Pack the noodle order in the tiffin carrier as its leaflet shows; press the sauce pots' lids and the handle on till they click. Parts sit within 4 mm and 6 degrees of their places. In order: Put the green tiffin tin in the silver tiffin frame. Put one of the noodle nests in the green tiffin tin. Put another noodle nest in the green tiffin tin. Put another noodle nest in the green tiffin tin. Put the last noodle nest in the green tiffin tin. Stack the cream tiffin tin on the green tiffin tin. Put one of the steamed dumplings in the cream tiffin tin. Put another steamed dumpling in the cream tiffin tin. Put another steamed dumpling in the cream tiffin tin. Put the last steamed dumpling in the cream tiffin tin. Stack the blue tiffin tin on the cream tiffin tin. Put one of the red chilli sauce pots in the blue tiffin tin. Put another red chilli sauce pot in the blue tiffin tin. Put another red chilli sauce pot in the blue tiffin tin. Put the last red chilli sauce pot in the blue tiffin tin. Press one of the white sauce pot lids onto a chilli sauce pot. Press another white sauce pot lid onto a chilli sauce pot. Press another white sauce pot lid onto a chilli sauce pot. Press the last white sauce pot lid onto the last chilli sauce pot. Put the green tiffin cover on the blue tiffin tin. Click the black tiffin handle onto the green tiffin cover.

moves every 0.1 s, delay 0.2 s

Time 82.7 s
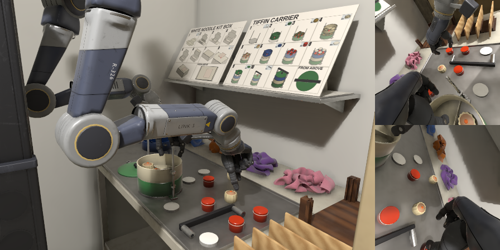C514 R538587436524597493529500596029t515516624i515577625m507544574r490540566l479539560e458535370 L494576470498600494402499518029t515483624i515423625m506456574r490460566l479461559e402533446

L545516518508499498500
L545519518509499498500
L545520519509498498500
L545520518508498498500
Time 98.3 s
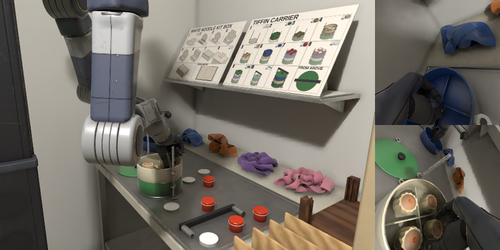C514 R490590471525597495520500598029t515516624i515577625m506544574r490541565l479539559e470537370 L465606586500600500480500402000t516464624i517445626m507457569r490460560l479460555e421531496

R505477499500500501500 L501485496t500490497i501510496m500500497l500499498
R512470498500500502500 L503478492t500494498i500506498
R525470498501500503500 L506475481t500495499i500505498m500499499r499498500
R536474497501500505500 L509474471t501494498i501506498m500499500l500500501
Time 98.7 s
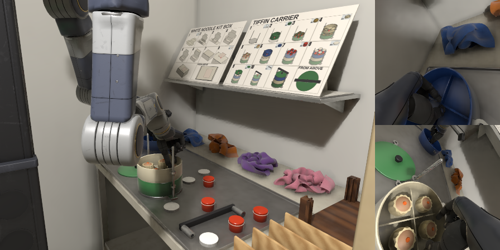C514 R491584471525597495520500598029t515516624i515577625m506544574r490540566l478539560e470537370 L465604585500600500480500402000t515464624i517445626m507456565r490460558l479459552e421532494

R537481492501500506500 L513476462t501493498i501508497
R532489485502500506500 L515477457500499500500t501491497i501509497r500499499l500499500
R521501473502501506500 L516478454t501490497i501510496m500500499l500499499
R510512461501500506500 L515478453t501489496i502511496
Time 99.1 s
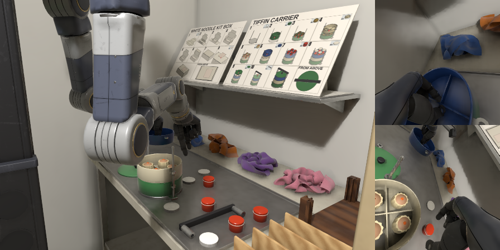C514 R504573470518598496520501598029t515516624i515577625m506544574r490540566l478539560e471537373 L469593574500600500480500402000t515465624i516444626m507455564r490458558l478459552e419535483

R504518455501500506500 L515477452500500500500i502512496r500500499
R501521454501500506500 L515478453t501488496
R500521455501500505500 L516479453
R501520459501500505500 L516478453500499500500
